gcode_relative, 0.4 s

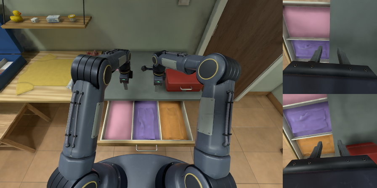R 578 -101 933, 0 0 -100, 100 -7 0, 46. L 594 96 934, 0 0 -100, 100 -7 0, 45. Base. Head 0 52. Camera 47 -3 1536, 62 0 -79, 0 -100 0

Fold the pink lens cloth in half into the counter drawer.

T1 G91 G1 X0.4 Y0.6 Z-0.2
T2 G91 G1 X0.0 Y0.3 Z0.3
M100 (base) 58.0 53.9 0.0
